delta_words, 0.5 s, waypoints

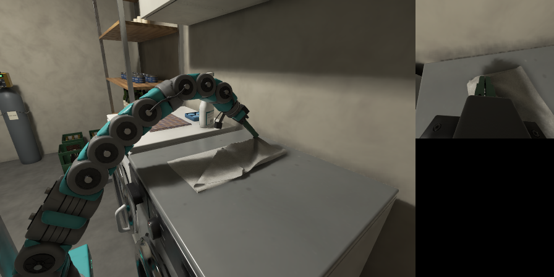R 196 259 721, 67 71 21, 30 0 -95, 2. Camera 1155, 1 37 93, 100 -2 0

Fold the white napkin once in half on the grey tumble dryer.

R right 2 down 6 away 4 tipaway 0 close 1
